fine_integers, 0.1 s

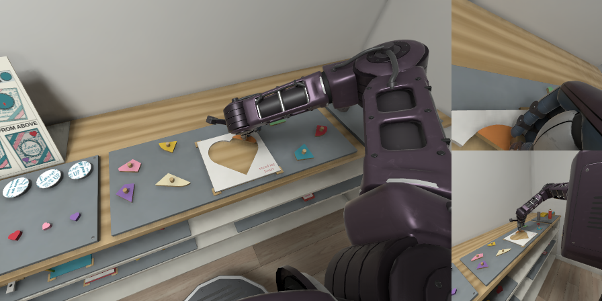R 506 -252 42, 4 -4 -100, 70 -72 6, 3, tips 13 31 105, 21 47 106, 5 47 105, -8 35 47, -18 35 42. Base. Head -22 52. Camera 121 -30 528, 57 -23 -79, -37 -93 0
50602,-25171,4215,28624,11639,363,295,1322,3110,10457,2068,4674,10587,483,4656,10513,-804,3521,4698,-1829,3520,4247,0,0,0,-3827,9077

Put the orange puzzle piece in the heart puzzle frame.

50616,-25136,3948,28623,11658,369,0,1468,4131,10138,1830,4045,10339,445,4204,10231,-815,3446,4760,-1804,3522,4240,0,-5,0,-3823,9079
